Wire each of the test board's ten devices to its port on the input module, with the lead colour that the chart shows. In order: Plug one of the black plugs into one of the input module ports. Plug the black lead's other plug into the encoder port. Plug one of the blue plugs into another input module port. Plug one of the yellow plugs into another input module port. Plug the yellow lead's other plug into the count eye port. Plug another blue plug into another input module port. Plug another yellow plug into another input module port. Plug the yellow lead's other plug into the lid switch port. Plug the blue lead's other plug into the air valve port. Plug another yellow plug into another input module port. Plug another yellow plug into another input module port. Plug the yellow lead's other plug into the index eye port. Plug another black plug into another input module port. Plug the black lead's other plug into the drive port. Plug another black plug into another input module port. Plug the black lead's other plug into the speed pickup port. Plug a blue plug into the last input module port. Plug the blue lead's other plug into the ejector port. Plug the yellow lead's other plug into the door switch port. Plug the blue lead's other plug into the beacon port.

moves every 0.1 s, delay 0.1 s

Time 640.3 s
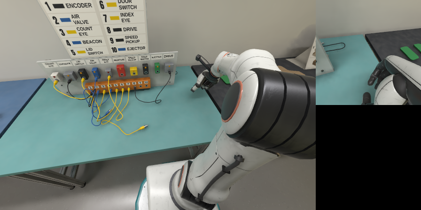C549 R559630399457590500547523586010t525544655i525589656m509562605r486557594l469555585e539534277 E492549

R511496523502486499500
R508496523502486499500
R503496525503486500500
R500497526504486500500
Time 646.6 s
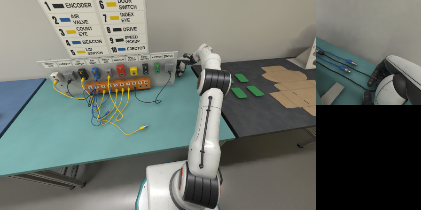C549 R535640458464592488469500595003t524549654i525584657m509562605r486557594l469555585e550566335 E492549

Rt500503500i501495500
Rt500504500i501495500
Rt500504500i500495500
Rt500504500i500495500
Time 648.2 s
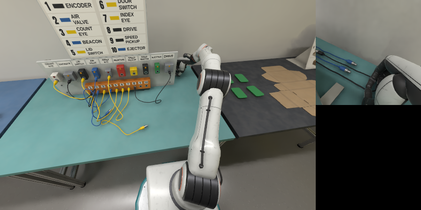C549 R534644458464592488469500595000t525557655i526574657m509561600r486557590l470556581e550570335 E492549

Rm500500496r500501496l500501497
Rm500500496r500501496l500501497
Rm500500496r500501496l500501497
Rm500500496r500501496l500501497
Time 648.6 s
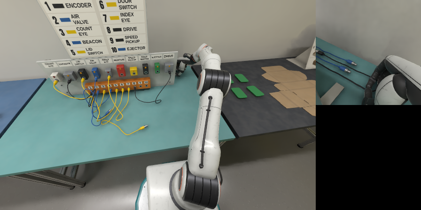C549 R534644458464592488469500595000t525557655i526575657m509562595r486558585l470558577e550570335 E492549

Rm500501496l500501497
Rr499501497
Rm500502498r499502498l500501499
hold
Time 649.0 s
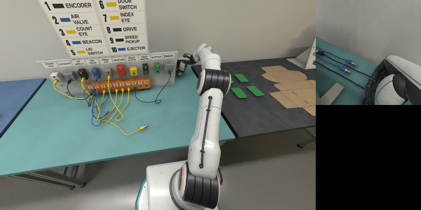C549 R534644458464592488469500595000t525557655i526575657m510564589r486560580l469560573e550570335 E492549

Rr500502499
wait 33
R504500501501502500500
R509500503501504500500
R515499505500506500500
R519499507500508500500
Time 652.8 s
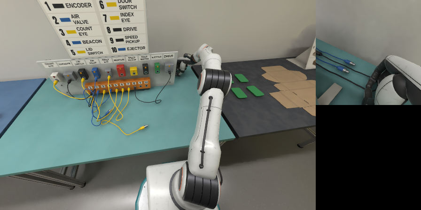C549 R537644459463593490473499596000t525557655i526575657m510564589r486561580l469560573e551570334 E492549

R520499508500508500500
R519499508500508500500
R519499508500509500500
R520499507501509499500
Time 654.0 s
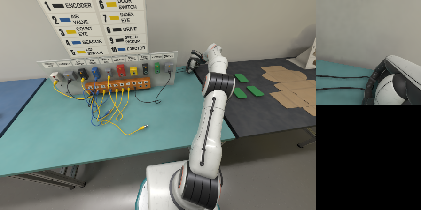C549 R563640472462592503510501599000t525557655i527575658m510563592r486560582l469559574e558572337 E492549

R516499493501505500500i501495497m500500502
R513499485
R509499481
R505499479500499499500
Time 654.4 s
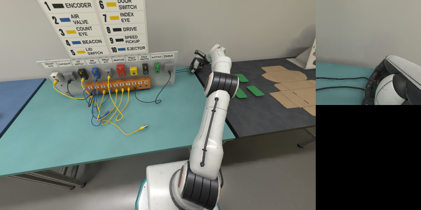C549 R569640469462592506516500599000t525557655i527575658m510563594r486559583l470557576e559569334 E492549

R504499478500498499500
R505500478499497500500
R504500479499497500500
R503500479499497500500
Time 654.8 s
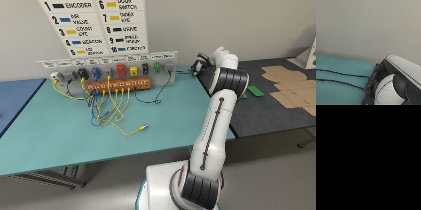C549 R571644459463593505513499599000t525557655i527575657m510563595r486559583l470557576e559563326 E492549

R503500478500496500500t500505498i501494497m500500499r499501499l500501499
R503500478500496500500m500500497r499501498
R502500478499496500500t500506497m500501496r500501497l500501498
R502500478499496501500i501493496r500501497l500501498
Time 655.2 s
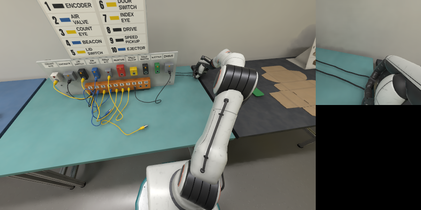C549 R573644451463593504508499600000t525557655i527575658m510563593r485560583l469558575e559559322 E492549

R503500478499497501500t500507497i501492496m500501498
R503500479499497500500
R501500484499497500500m500500499l501500499
R501500488
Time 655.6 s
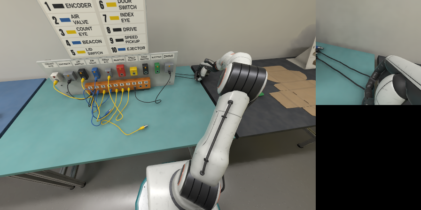C549 R574644441462593502503499600000t524557655i526575658m510564590r486561580l469559573e559554316 E492549

R501500493499498500500
Rr500501499
hold
R499500500500500500500
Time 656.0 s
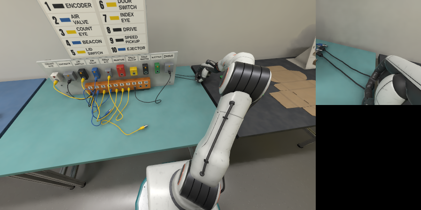C549 R574644438462593500501500600000t524557655i526574658m510564589r486561580l469559572e559554316 E492549

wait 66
R500500499
R500499494
R501499487
R502499479
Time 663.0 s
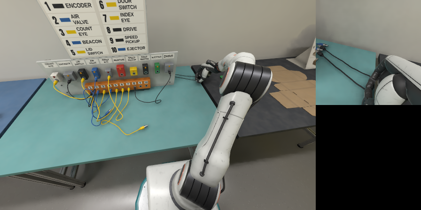C549 R575644436462593501501500600000t524557655i526574658m510564589r486561579l469559572e559553314 E492549

R503499473
R503499470500501500500
R503499471
R503500471
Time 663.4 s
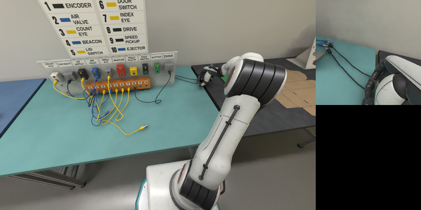C549 R576644424463593502503499600000t524557655i526574658m510564589r486561579l469559572e557546305 E492549

R503500471
R503500470499500501500t501506497i502493496
R503500470t501507496
R503500471
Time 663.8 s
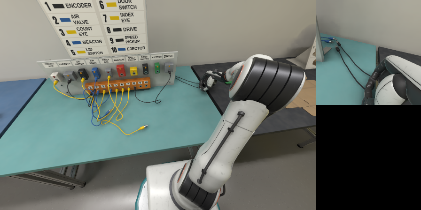C549 R578644411462592502503499600000t525557655i527574658m510564589r486561579l469559572e555542297 E492549

R503500471
R503500471
R504500471
R503500471499500500500
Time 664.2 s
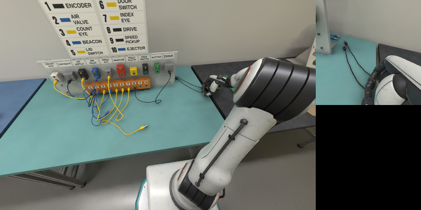C549 R579644399462592502503499600000t525557655i527574658m510564589r486561579l469559572e553539289 E492549

R503500470
R503500471
R503500471
R502500471
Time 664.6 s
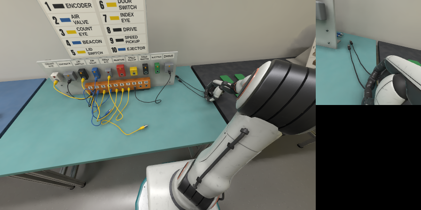C549 R581644387462592502504499600000t525557655i527574658m510564589r486561579l469559572e550537284 E492549

R501500471
R501500470499498500500
R501500471
R501500471
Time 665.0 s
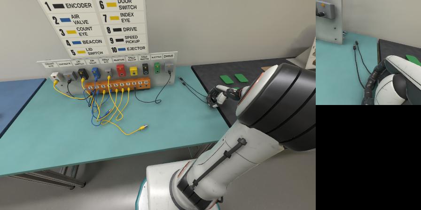C549 R582644373462593502503499600000t525557655i527574658m510564589r486561579l469559572e546534275 E492549

R501500471499498501500
R501500471
R502500471
R501500471499498500500
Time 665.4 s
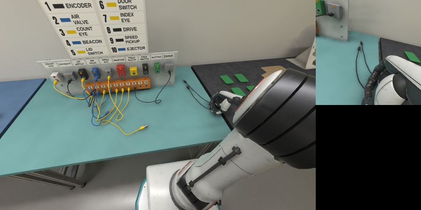C549 R582644360462592502502499600000t525557655i527574658m510564589r486561579l469559572e542533270 E492549

R501500471
R501501472
R501501471
R501501471498498500500
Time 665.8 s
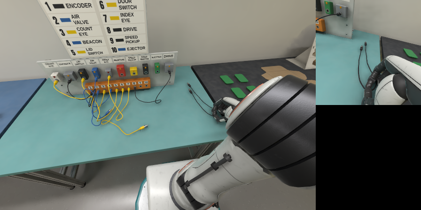C549 R583644349462592502500499600000t525557655i527574658m510564589r486561579l469559572e538533267 E492549

R501501471
R502501471499498501500
R502501471499498501500
R501501471
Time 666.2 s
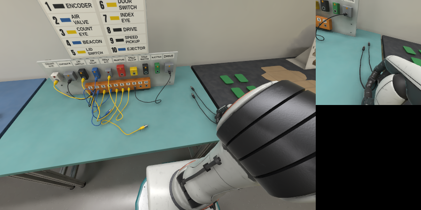C549 R584644336462592501499499600000t525557655i527574658m510564589r486561579l469559572e534533264 E492549

R501501471
R501501476498498500500
R501500484
R501500492
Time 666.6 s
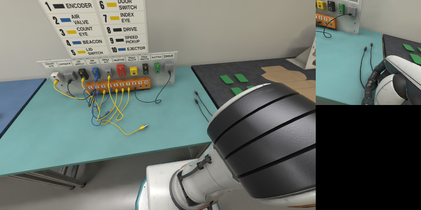C549 R584644324462593500497499600000t525557655i527574658m510564589r486561579l469559572e530533263 E492549

R500501497
Rt500505498i500494497
Rt500505497
Rt500506497i501493496
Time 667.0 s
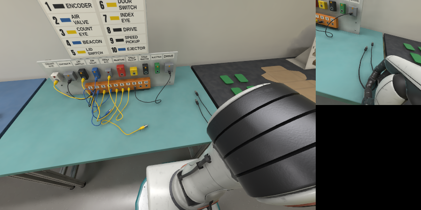C549 R584644324462592499497500600000t525557655i527574658m510564589r486561579l469559572e530533263 E492549

R500501500500500500500t500507497
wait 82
Rt500505497i500495496m500500501r500500501l500500501
Rt500497499i499504498m499498507r499500504l501499502
Rt499489500i498512499m499501510r500497511l501497507
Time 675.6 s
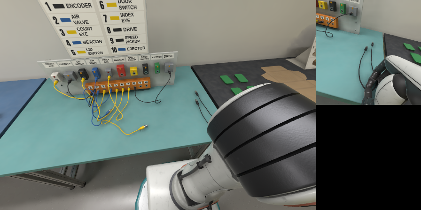C549 R584644324462592499497500600000t525557655i526575657m510564590r486561580l469559573e530533263 E492549

Rt500486502i498514500m499499513r500496512l501497511
Rt500487501
R500500500t499491500m500498506r500499504l500499505
Rt499493501m500500502r500500502
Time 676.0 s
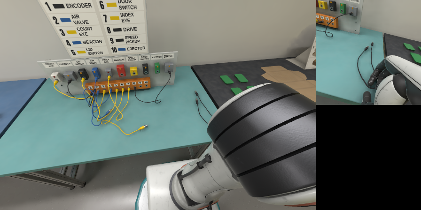C549 R584644324462592499497500600011t525544654i525589657m509562605r486557593l470556584e530533263 E492549

Rt499496501m500500501
hold
hold
Rt500500501
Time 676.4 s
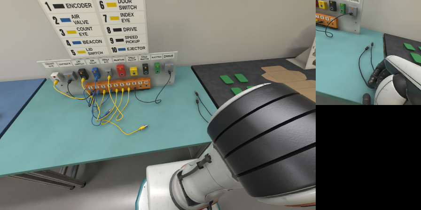C549 R584644324462592499497500600013t524541655i525589657m509562605r486557594l469555584e530533263 E492549

hold
Rt499501501
Rt499501500
Rt499501500
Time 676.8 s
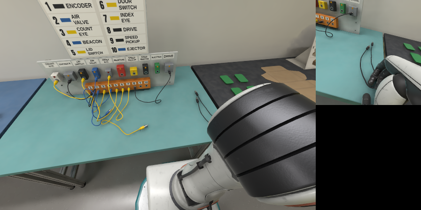C549 R584644324462592499497500600013t524542655i525589657m509562605r486557594l469555584e530533263 E492549

Rt499502500
hold
hold
Rt500501500
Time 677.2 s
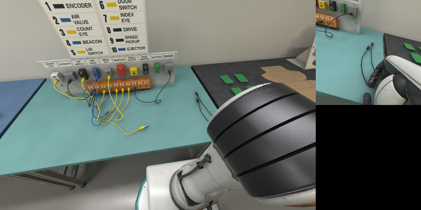C549 R584644324462592499497500600011t524543655i525589657m509562605r486557594l469555584e530533263 E492549

hold
hold
R499489500
R499480502499501500500
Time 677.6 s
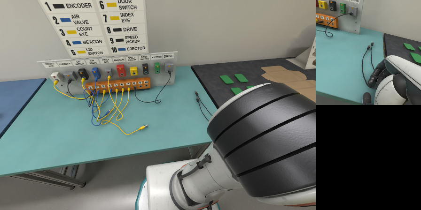C549 R584642324462592499497500600010t524544655i525589657m509562605r486557594l469555584e529533263 E492549

R499480511497505501500
R498486519495510501500
R497491522494512501500
R496493522494512501500
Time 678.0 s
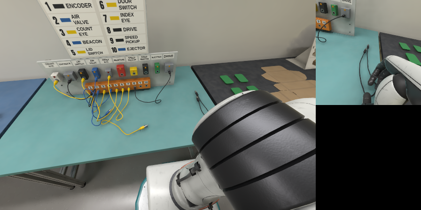C549 R583636330460592497509508599010t524544655i525589657m509562605r486557594l469555584e524534260 E492549

R496495523494512501500
R496496523495512501500
R497496523495512501500
R497497522495512500500
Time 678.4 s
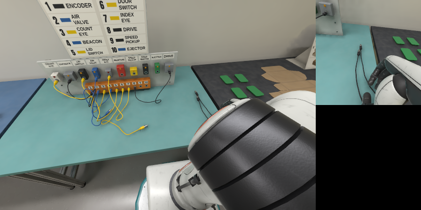C549 R582634339458590495524517596010t524544655i525589657m509562605r486557594l469555584e524534258 E492549

R497497521495512500500
R496496521496513500500
R493497520498513500500
R491499519500513500500
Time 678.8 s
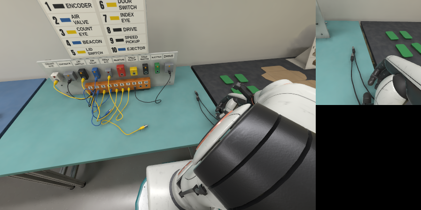C549 R580632349455589496543525587010t524544655i525589657m509562605r486557594l469555584e524534256 E492549

R491500517501514500500
R491500516501514500500
R491500514501513499500
R491500514500513499500
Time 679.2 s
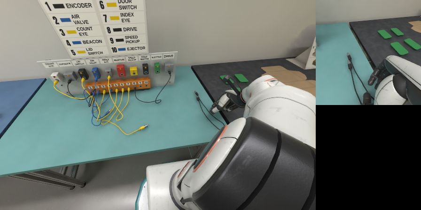C549 R576632357456589506560525576010t524544655i525589657m509562605r486557594l469555584e523535251 E492549

R491501514500514500500
R492500515501514500500
R491499516501513499500
R490499516500513499500
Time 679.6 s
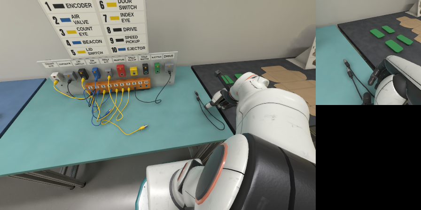C549 R572633364458590515574525562010t524544655i525589657m509562605r486557594l469555584e524535248 E492549

R490499515500514500500
R491499514501514500500
R491500512501513498500
R491501510501513497500
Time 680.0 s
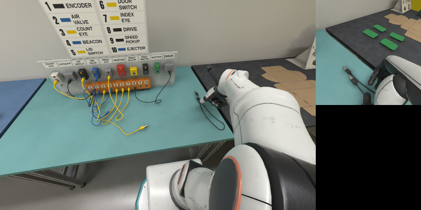C549 R569632370462590522585524547010t524544655i525589657m509562605r486557594l469555584e526535247 E492549

R491502507501513496500
R492503505501512495500
R492503505502512495500
R492503505502512495500
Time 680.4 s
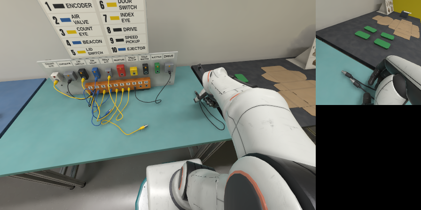C549 R565634374475592531595516528010t524544655i525589657m509562605r486557594l469555584e530535245 E492549

R492504505502512495500
R493504506501512496500
R495503505501510497500
R496501503501506497500
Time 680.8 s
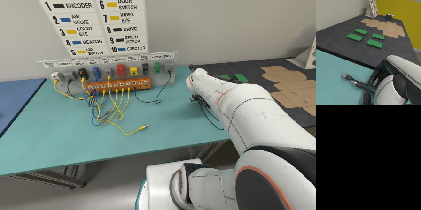C549 R563635376487592537599509512010t524544655i525589657m509562605r486557594l469555584e534534249 E492549

R498500501500503499500
R500500500500501500500
hold
hold
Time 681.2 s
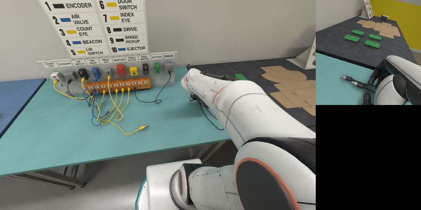C549 R562635376490592537599507509010t524544655i525589657m509562605r486557594l469555584e534534250 E492549

hold
hold
R500500500
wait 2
R502500504
R503500509
R504501512500499499500
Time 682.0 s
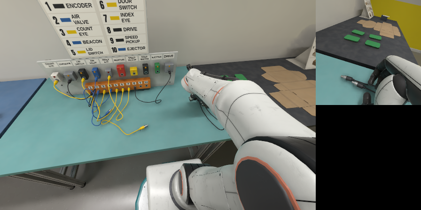C549 R563635378490592537599508509010t524544655i525589657m509562605r486557594l469555584e534534252 E492549

R504501514
R504501515500499499500
R504501515500499498500
R504501515501499498500
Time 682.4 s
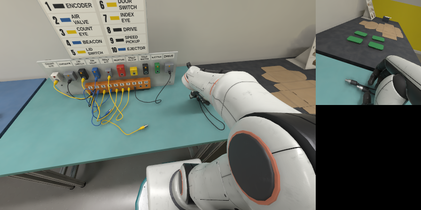C549 R565636384490593536599506511010t524544655i525589657m509562605r486557594l469555584e534533259 E492549

R504501514501499499500
R505501514501499499500
R504501513501499498500
R503503514
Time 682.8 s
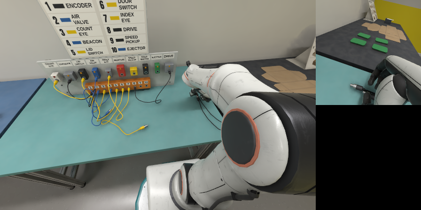C549 R567637391492593537599504513010t524544655i525589657m509562605r486557594l469555584e534533266 E492549

R501505514500499498500
R501509511
R501511507501500498500
R501511503
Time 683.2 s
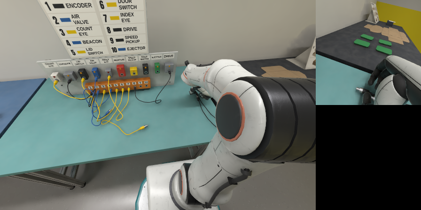C549 R567640396493593537599502514010t524544655i525589657m509562605r486557594l469555584e535533273 E492549

R500508500
R500504499
hold
hold
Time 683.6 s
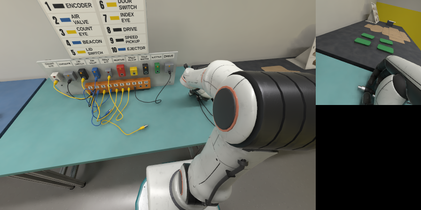C549 R567643397494593537599501513010t524544655i525589657m509562605r486557594l469555584e535533274 E492549

hold
R500499499
hold
R499500499
R499501499
R500502499
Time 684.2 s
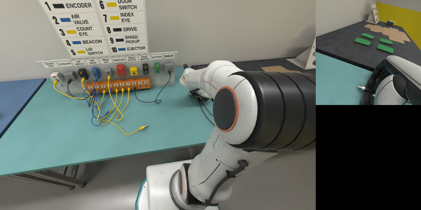C549 R567643396494593537599501513010t524544655i525589657m509562605r486557594l469555584e535533274 E492549

R500502500
R500502500
R500499499
R500499499
hold
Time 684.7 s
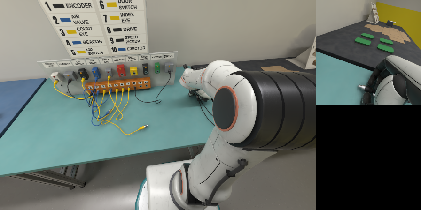C549 R567644396494593537599501513010t524544654i525589657m509562605r486557594l469555584e535533274 E492549

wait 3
Rt500503500i500496500
Rt500504500i500495500
Rt500504500i501495500
Rt500503500i501494500
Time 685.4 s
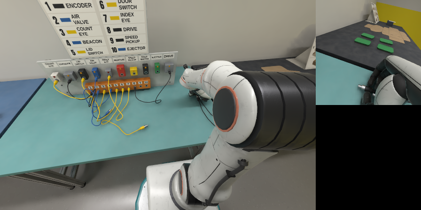C549 R567644396494593537599501513006t524547655i525586657m509562605r486557594l469555584e535533274 E492549

Rt500503500i501494500
Rt500503500i500494500
Rt500499500i500499499
Rt501502498i501496497m500500498r500500498l501501499
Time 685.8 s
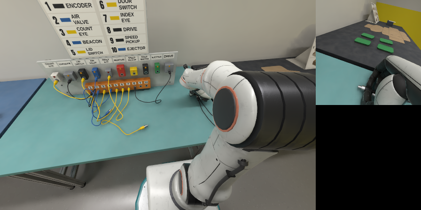C549 R567644396494593537599501513001t524549655i526581658m509562605r486557594l469555584e535533274 E492549

R500501500t501506496i501493495m500499495r500500496l501501496
Rt501509496i501491496r500500496
R500501500m500500495r500500496l501501496
Rt501509497m500500495r500500496l501501497
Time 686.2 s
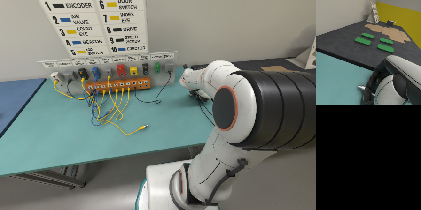C549 R567644396494593537599501513000t524550654i526579656m509561601r486557590l470556581e535533274 E492549

R500501499i501492497r500500496l501501497
Rm500500496r500501496l500501497
Ri502492496m500500496r500501496l500500497
Rm500500496r500501496l500500497
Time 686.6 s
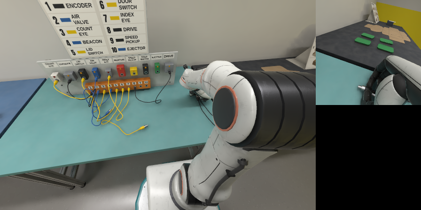C549 R567644396494593537599501513000t525550654i526579656m509561595r486557585l470558577e535533274 E492549

Rm500501496r500501496l500501497
hold
Rm500502498r499502498l500501498
hold
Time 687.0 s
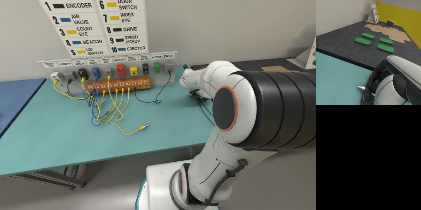C549 R567644396494593537599501513000t525550654i527579656m509563590r486560580l469559572e535534274 E492549

hold
Rm500501499r500502499
hold
R500500500
hold
R500501499
hold
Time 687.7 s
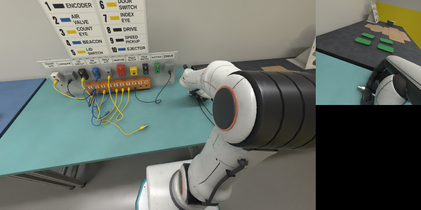C549 R567644396494593537599501513000t525550654i527579656m509564589r486561580l469559572e535533274 E492549

hold
R501497500
R501493499
R500486497500500501500
R499480494500500502500
